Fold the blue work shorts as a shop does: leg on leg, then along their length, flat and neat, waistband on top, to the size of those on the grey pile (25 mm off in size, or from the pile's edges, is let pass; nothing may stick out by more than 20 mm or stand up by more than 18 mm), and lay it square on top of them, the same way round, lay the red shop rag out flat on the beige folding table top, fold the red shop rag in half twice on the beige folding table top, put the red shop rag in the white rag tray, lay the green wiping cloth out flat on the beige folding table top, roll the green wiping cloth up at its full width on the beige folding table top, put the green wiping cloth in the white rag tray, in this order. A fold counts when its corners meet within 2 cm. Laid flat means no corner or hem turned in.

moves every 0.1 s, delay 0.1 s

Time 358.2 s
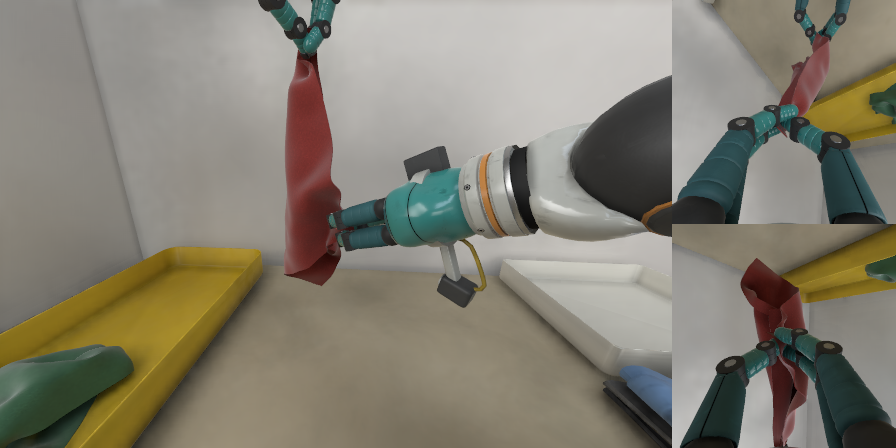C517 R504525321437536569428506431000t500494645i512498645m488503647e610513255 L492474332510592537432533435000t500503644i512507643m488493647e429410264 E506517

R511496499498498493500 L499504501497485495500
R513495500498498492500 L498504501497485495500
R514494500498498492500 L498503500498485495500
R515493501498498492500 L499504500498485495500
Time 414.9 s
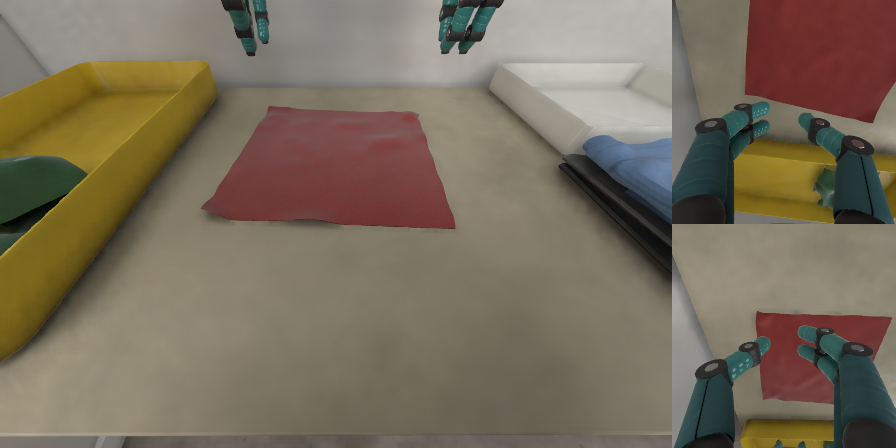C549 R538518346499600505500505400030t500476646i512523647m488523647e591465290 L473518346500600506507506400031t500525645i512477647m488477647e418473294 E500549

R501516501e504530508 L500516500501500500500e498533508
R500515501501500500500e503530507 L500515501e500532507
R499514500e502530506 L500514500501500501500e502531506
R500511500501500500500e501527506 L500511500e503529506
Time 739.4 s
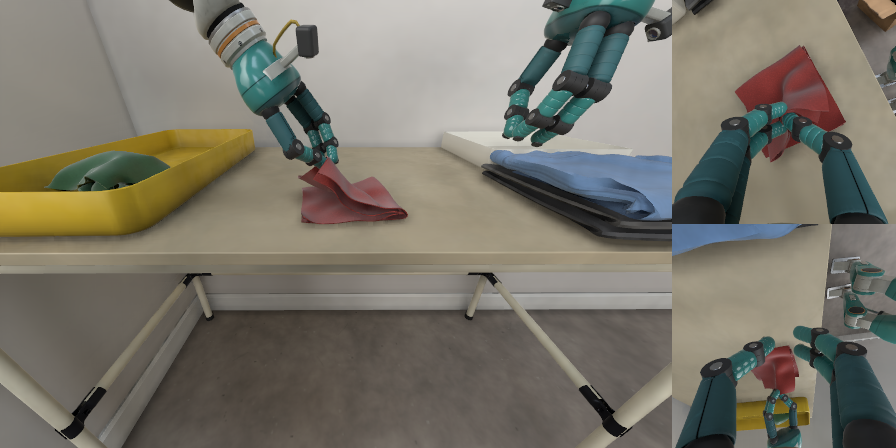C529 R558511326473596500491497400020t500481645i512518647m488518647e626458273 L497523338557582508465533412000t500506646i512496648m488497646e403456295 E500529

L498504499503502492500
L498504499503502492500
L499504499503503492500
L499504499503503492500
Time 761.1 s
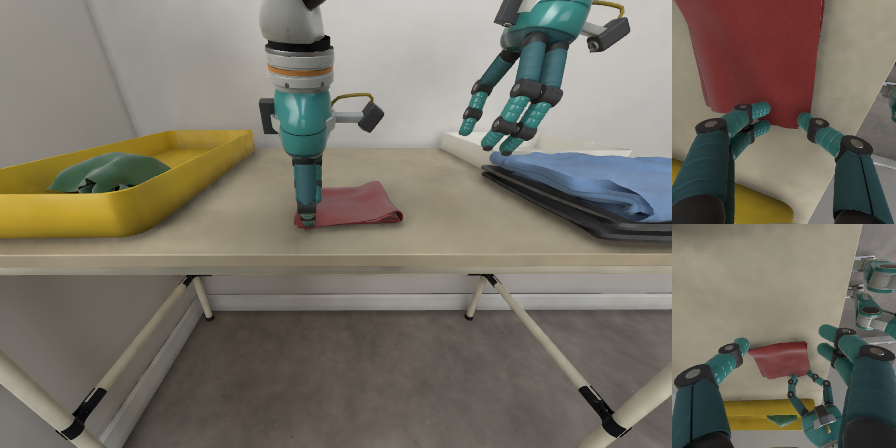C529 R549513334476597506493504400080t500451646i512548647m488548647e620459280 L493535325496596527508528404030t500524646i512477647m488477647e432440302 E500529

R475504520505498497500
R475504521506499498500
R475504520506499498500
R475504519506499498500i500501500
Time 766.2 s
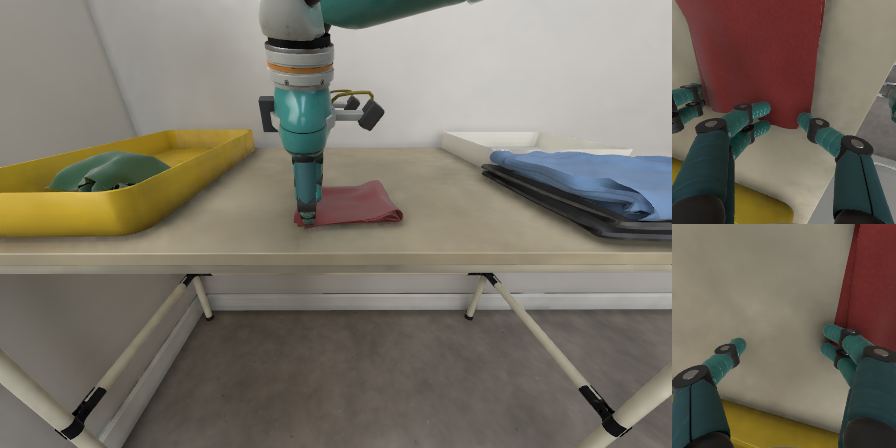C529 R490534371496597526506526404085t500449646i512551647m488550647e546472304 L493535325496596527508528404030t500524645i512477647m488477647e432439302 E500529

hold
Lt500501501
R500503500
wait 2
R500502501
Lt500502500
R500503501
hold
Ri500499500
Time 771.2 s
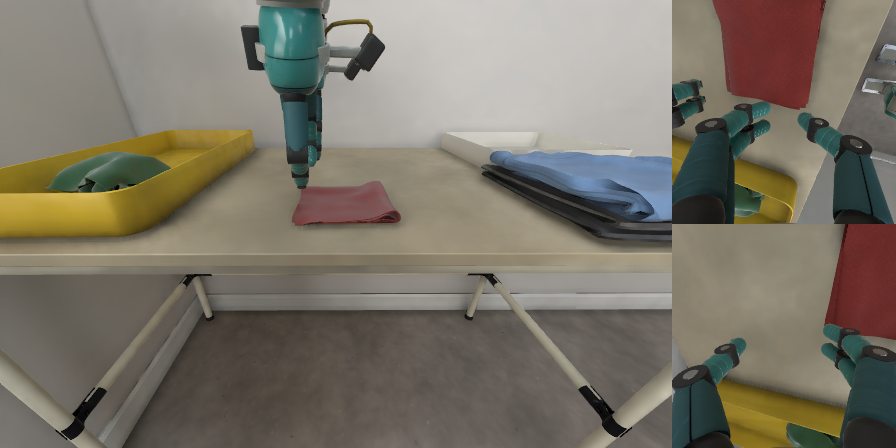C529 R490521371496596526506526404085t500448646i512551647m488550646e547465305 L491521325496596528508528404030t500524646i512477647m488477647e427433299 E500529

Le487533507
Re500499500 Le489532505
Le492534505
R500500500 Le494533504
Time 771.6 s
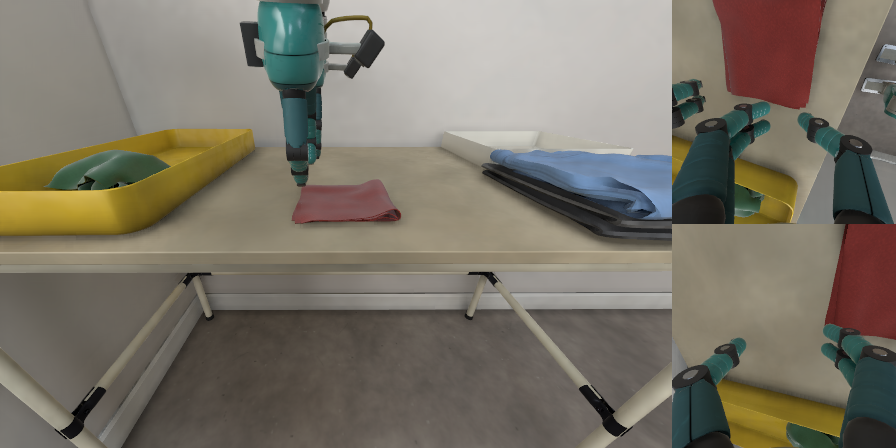C529 R490520371496596526506526404085t500448646i512551647m488550646e548465305 L491521325496596527508528404030t500524646i512477647m488477647e421446302 E500529

Le496534503
Le497534501
Le499535500
R501501500t500508500i500493499m500491500 L499500500500502500500t500508500i500493500m500492500e499524500
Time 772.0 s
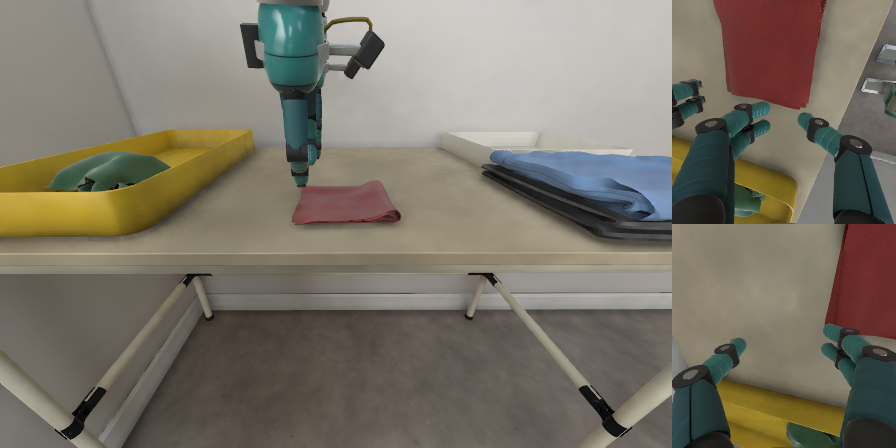C529 R490520371496596526506526404085t500448646i512551647m488550646e547465305 L491521325497596527508528404030t500524646i512477647m488477647e419462303 E500529

R502501499t500512500i500489499m500488500 L497500499500505501500t500513500i500487500m500487500
R503498499i500489500 L494496500500508502500
R505498498500500499500t500499500i500499500m500499500 L492494500499512503500e491490496
R506501497500500499500t500503500i500498500m500497500 L490496499498515503500
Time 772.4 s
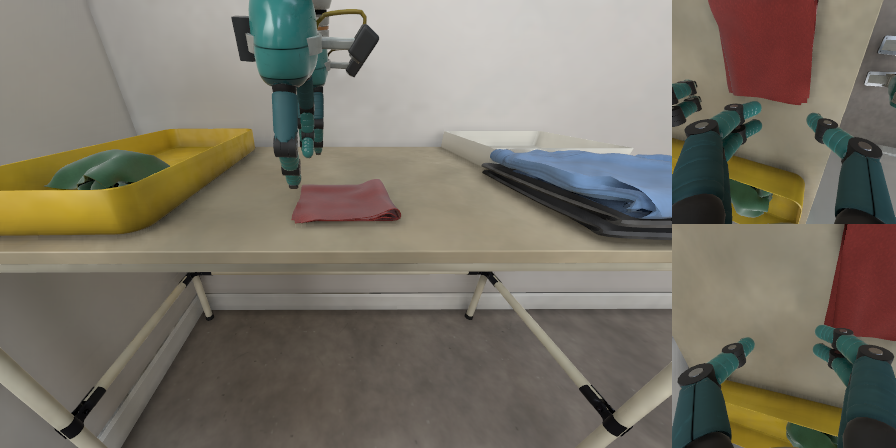C528 R488512367496596526507526404064t500459646i512541647m488540646e546457302 L487512321497596527500527404052t500535646i512466647m488466647e415459298 E500529

R506500497t500499500i500497500 L489496499498516503500
R506501497t500502500i500498500m500498500 L489496498498516503500
R506498498501501500500t500507499i500493500m500494500 L489493499498517503500
R506500497t500502500i500499500m500498500 L490494499498517504500
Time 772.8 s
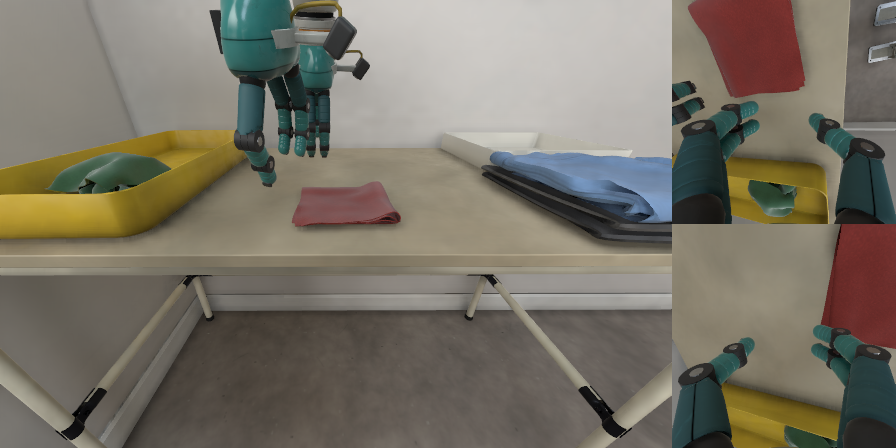C529 R494521369497596526506526404064t500458646i512539647m488539646e552465305 L485518324499597525473524407055t500537646i512464647m488464647e412465300 E500529

R506500497t500507499i500494499m500494499 L490496500498517504500
R505500497500500499500t500499500i500501500m500502500 L490497500498517503500
R505500497 L490497499498517503500
R505501496500501500500 L490497498499516504500
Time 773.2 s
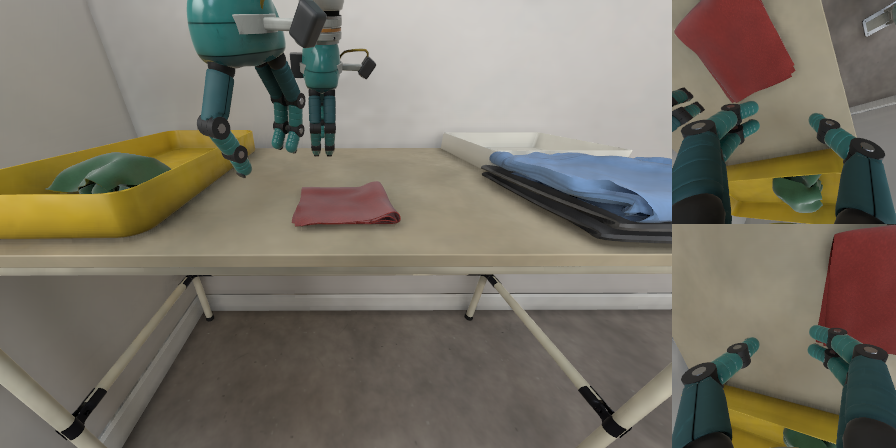C529 R496521368498596527506527404055t500463645i512536646m488535646e556465306 L480517324500597522449519416055t500537646i512464647m488464647e407463298 E500529

R505501496500501500500 L492498498499516504500
R504500496 L492499499500517504500
R504499496 L492499499501517505500
R504500496500501500500 L492499498501516505500
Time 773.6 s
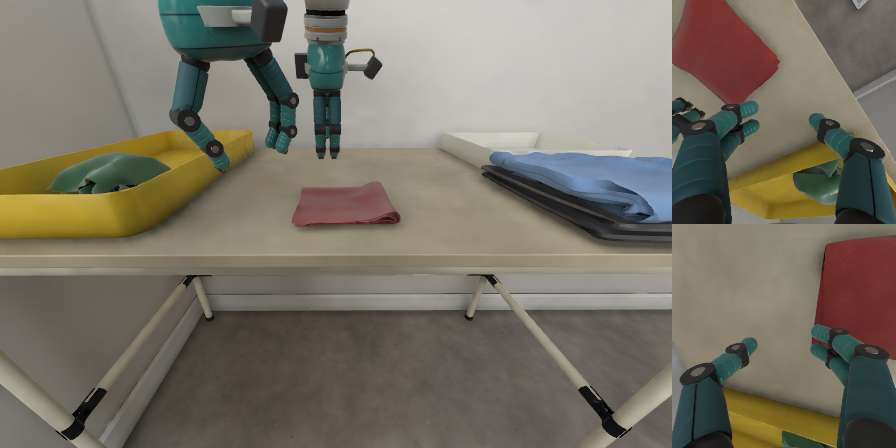C529 R498521366498596527505527404059t500461645i512537647m488538646e559466306 L476516323500598522428515432055t500537646i512464647m488464647e404461296 E500529

R504500495 L492499498502516505500
R505500495 L492499498502516505500e493493496
R505500496e508498501 L492499498502516505500
R505501496 L493498499501516504500
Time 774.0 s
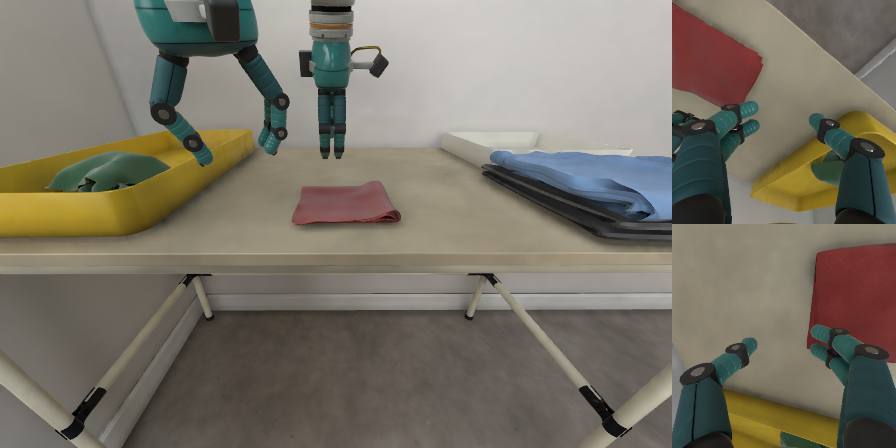C529 R501521364498596527504527404059t500461645i512537647m488538646e563465306 L473515322498597525412510453055t500537646i512464647m488464647e401459294 E500529

R504500495501501500500 L493498499501517504500e493503495
R504502495 L493500498502517505500
R504501495 L493501498502516505500
R504502494 L494501498502516505500
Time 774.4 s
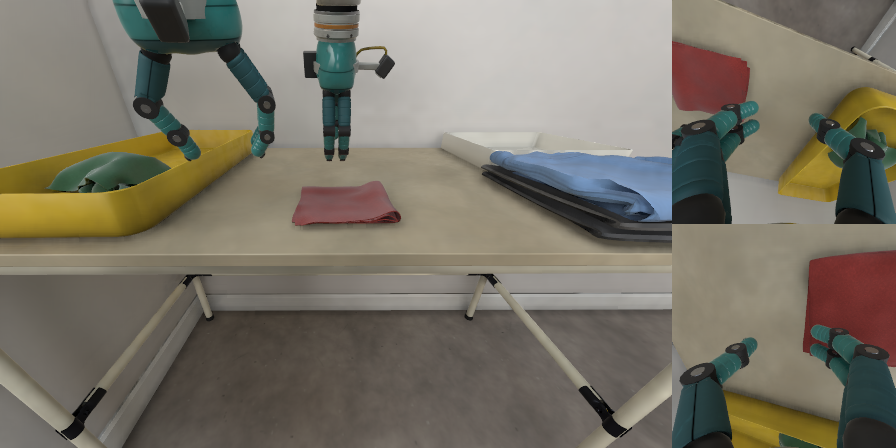C529 R502521362498596528503528404059t500461645i512537647m488538646e566464306 L470514322498596528403505477055t500537646i512464647m488464647e398459292 E500529

R504500495500501499500 L495499499502516505500
R503501495 L495499499501516505500
R503501495 L494499499501517505500
R503502495 L495500499502517505500
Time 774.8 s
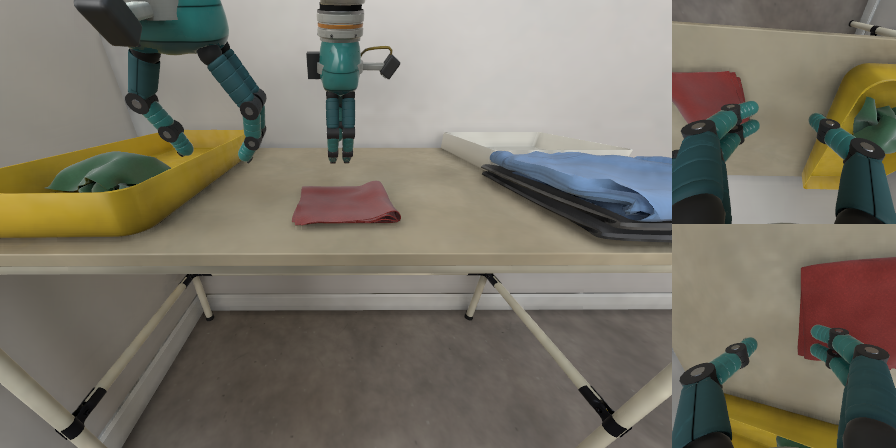C529 R504521360499596528503528404059t500461645i512537647m488538646e568464305 L467514321498595531400497502055t500537646i512464647m488464647e395458290 E500529

R503501495 L496500499502516504500
R503501495501501500500 L497500499502516504500
R503501495 L497500499502516505500
R502502495 L497501498502516506500
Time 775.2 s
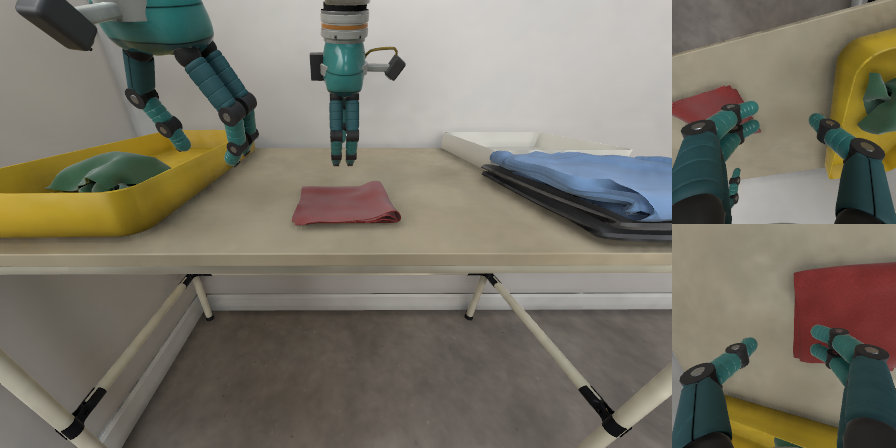C529 R505522357500596529502529404059t500461645i512537647m488538646e571465305 L465514321500594534404490527055t500537646i512464647m488464647e392458288 E500529

R502501495 L497501498503516507500
R502501495 L498501498503515507500
R502501495 L498501498503515508500
R501501495 L498501498504515508500
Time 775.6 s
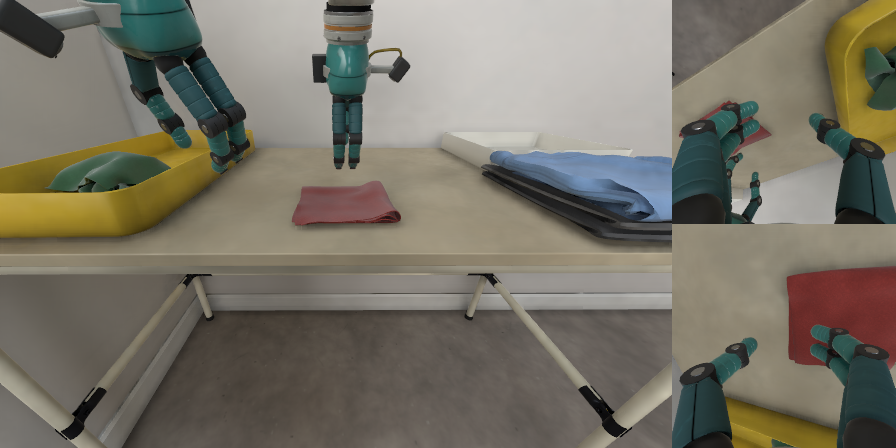C529 R506522355500596529502529404059t500461645i512537647m488538646e573465305 L464515320499593538415479549055t500537646i512464647m488464647e391457287 E500529

R501502495500501500500 L498502497504515507500e499495498
R502502494 L498503497503515507500
R502502495 L498503498503515507500
R502502496501500501500 L499503498503515507500
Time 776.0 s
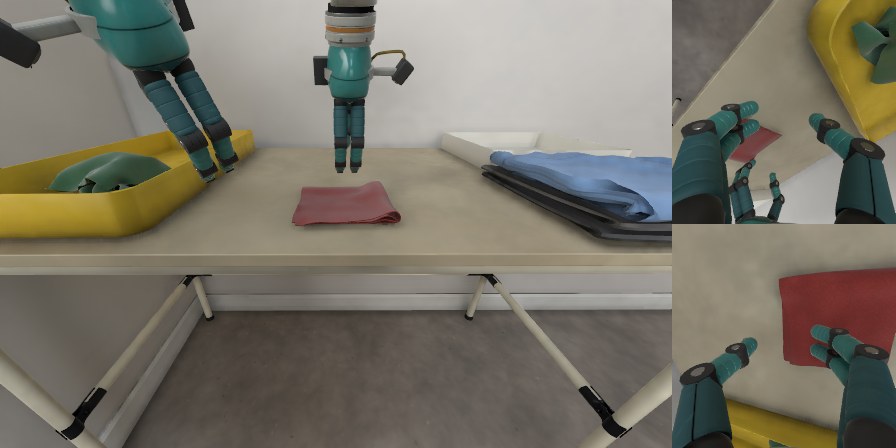C529 R507523353500596530501530404059t500461645i512537647m488538646e574465305 L464516319498590543432467565055t500537646i512464647m488464647e391456287 E500529

R502502496 L499503498504515508500
R501502496 L499503498504515508500
R500503495500501500500 L499504498503515507500
R501503496 L499504499503515507500
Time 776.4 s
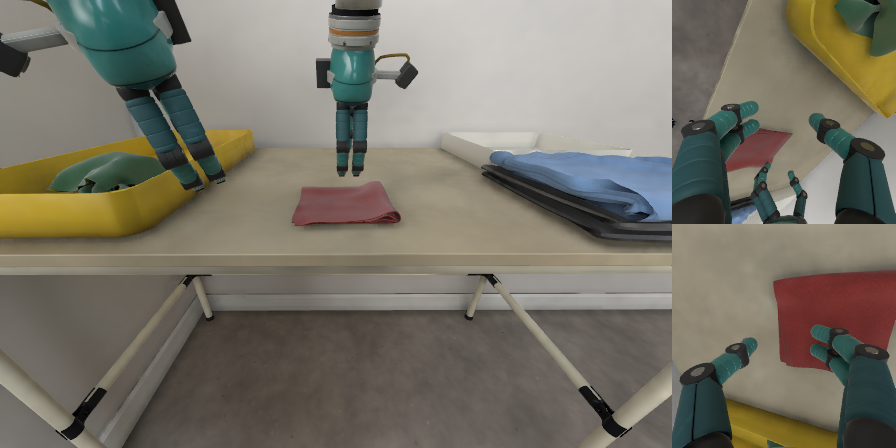C529 R507524351499595531501531405059t500461645i512537647m488538646e576466304 L463517318498587549453456577055t500537646i512464647m488464647e390456286 E500529

R501503496 L499504499503515507500
R500505497 L500504499504514508500
R500507497 L502504499506513509500
R500507498 L507503499507513508500e504521506
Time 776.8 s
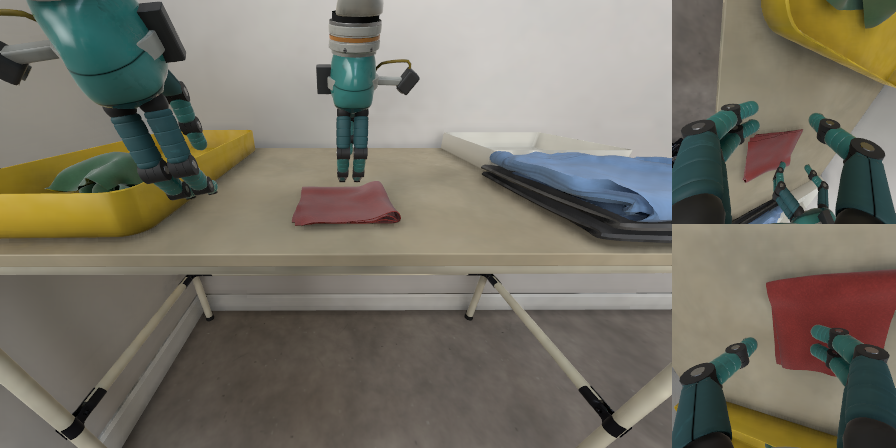C529 R508526349499595531500531405059t500461645i512537647m488538646e577467304 L463519318499584554477447582055t500537646i512464647m488464647e389457285 E500529

R500505499 L511502500506511505500e502551504
R500503499 L505502500503505502500e501573497
R500502499 L497501501502501502500e503578489
R500503499 L498500501503502502500e511572487
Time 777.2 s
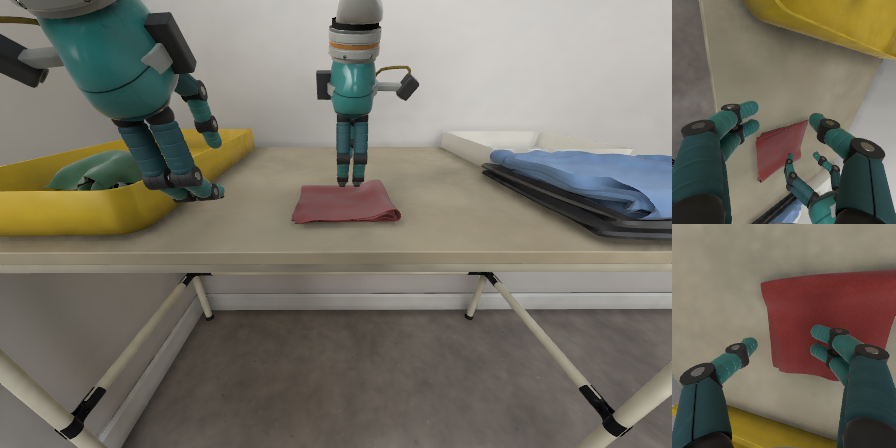C529 R508528349499595531500531405059t500461645i512537647m488538646e577468304 L466519318501580560491441580056t500537646i512464647m488464647e390475286 E500529

R500504499 L501501501503502502500e517565487
R500505499 L498503500502501503500e520559484
R500504499 L498504501503502504500e518545485
R501505499 L501504501503503503500e514530489
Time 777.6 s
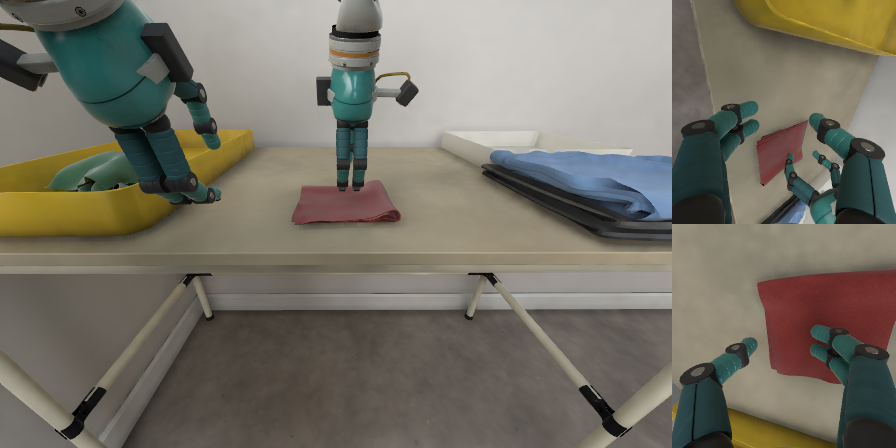C529 R508529348499595531500531405059t500461645i512537647m488538646e577469304 L465519318500578562496438578056t500537646i512464647m488464647e397504280 E500529

L502502500502502502500
hold
hold
hold
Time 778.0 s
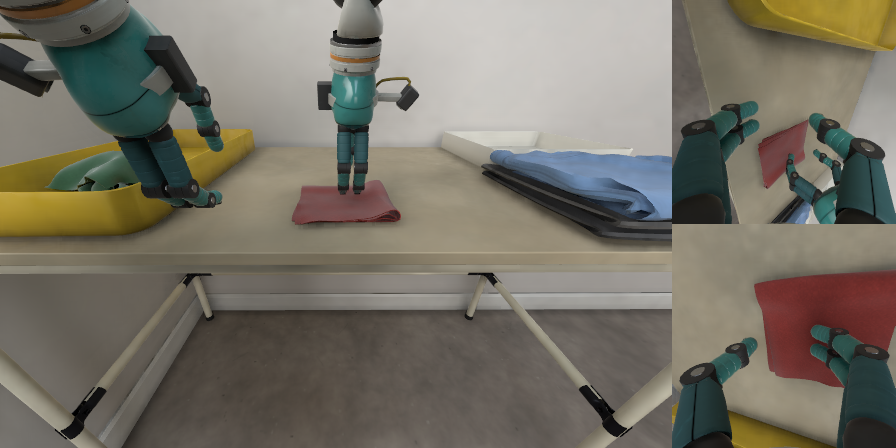C529 R508530348499595530500530405059t500461645i512537647m488538646e578469304 L465520319500577564500436577056t500537646i512464647m488464647e400512277 E500529

hold
R500502500
R500504500
R500505500
R499504500
hold
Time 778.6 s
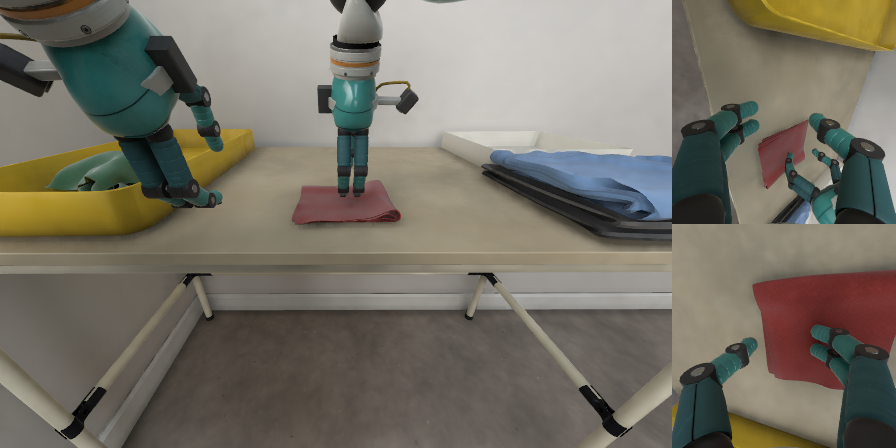C529 R508532348499595531500531405059t500461645i512537647m488538646e578470304 L466520319500577564500436577056t500537646i512464647m488464647e400512277 E500529

hold
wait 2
R500501500
hold
R500501500
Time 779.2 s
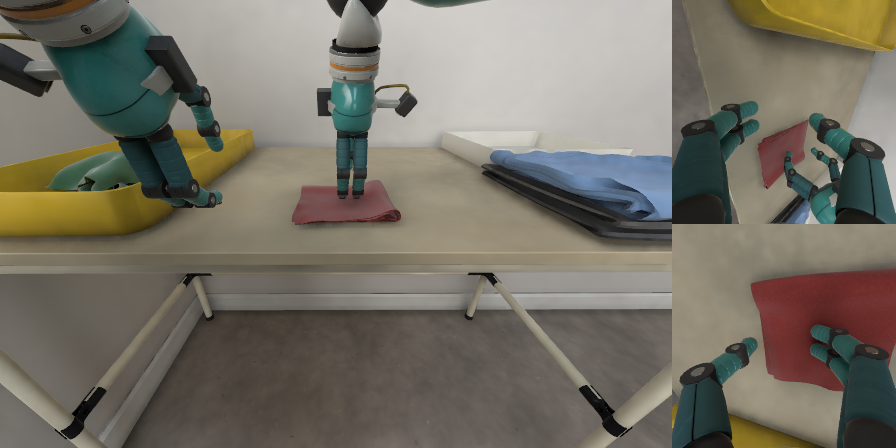C529 R508532348499595531500531405059t500461645i512537647m488538646e577470304 L466520319500577564500436577056t500537646i512464647m488464647e400512277 E500529

R500501500
R500502500
hold
hold
hold
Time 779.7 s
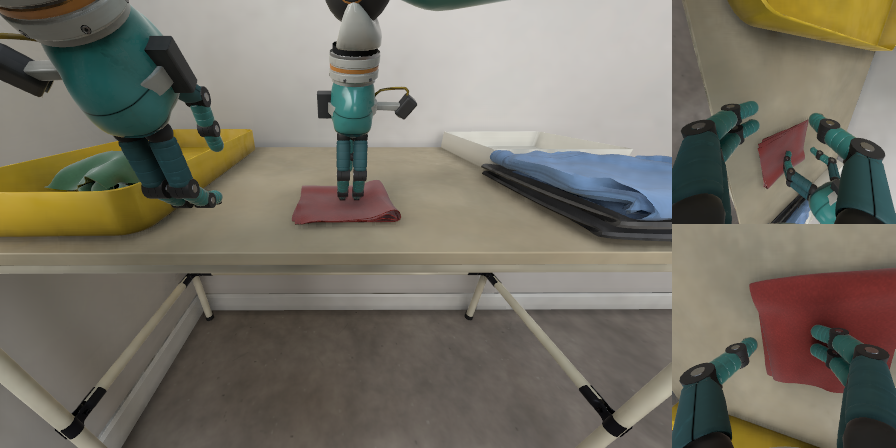C529 R508533348499595531500531405059t500461645i512537647m488538646e577471304 L466520319500577564500436577056t500537646i512464647m488464647e400512277 E500529

hold
R500500501
hold
R500501500
hold
R500502500
hold
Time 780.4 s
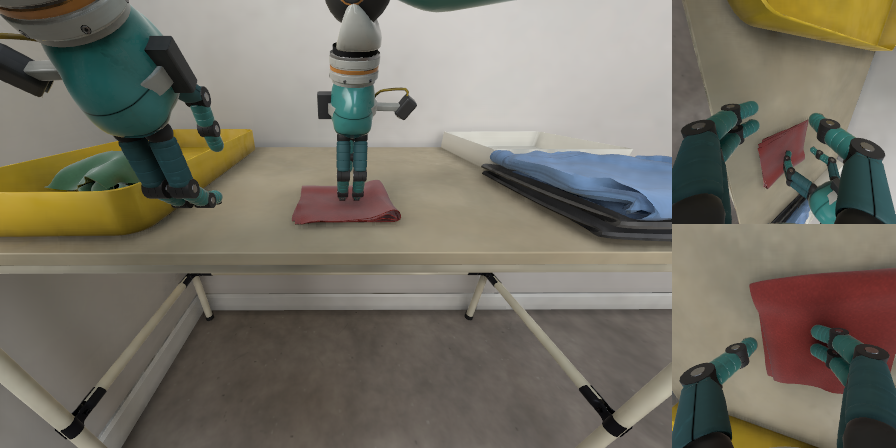C529 R508533348499595531500531405059t500461645i512537647m488538646e577471304 L466520319500577564500436577056t500537646i512464647m488464647e400512277 E500529

hold
R500501501i500501500
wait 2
R500501500
R500501499
